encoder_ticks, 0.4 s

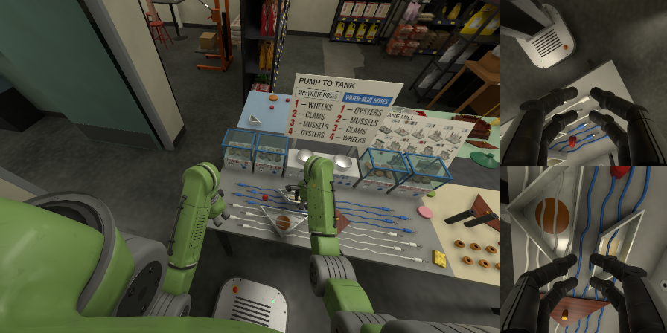R joints -10 3 29 78 124 143 120, 510 -112 937, -1 -1 -100, 97 25 -1, 16, tips 18 -16 146, 18 16 147, -18 16 147, -18 -16 147. L joints 1 -53 72 100 106 164 -15, 333 211 1022, 0 0 -100, 51 86 0, 16, tips 19 16 147, 18 -16 146, -18 -16 146, -18 16 146. Torso joints 824. Base. Camera 119 32 1663, 58 14 -80, 24 -97 1
1929,2081,2382,2936,3458,3671,3412,16,18,-16,146,18,16,147,-18,16,147,-18,-16,147,2057,1445,2869,3182,3250,3911,1874,16,19,16,147,18,-16,146,-18,-16,146,-18,16,146,824,0,0,2048

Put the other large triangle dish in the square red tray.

1924,2158,2303,2908,3513,3603,3598,16,18,-16,146,18,16,147,-18,16,147,-18,-16,147,2057,1444,2869,3183,3250,3911,1873,16,19,16,146,18,-16,146,-18,-17,146,-18,16,146,824,0,0,2048
